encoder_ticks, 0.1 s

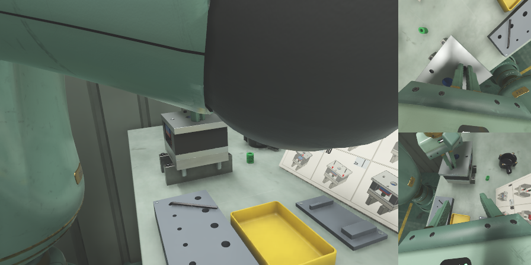R joints 77 36 -52 84 -106 112 82, 511 -116 248, -23 67 -70, 95 32 0, 70. L joints 107 23 -100 110 125 -97 57, 417 54 170, 0 0 -100, -86 -52 0, 9. Torso joints 304. Base. Camera 265 -479 287, 26 92 -27, 95 -29 -7
2922,2454,1451,3007,842,3320,2984,70,3267,2304,906,3300,3466,943,2697,9,304,0,0,2048

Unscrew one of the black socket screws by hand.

2915,2454,1449,3003,842,3316,2980,70,3291,2295,868,3296,3464,989,2959,0,308,0,0,2048
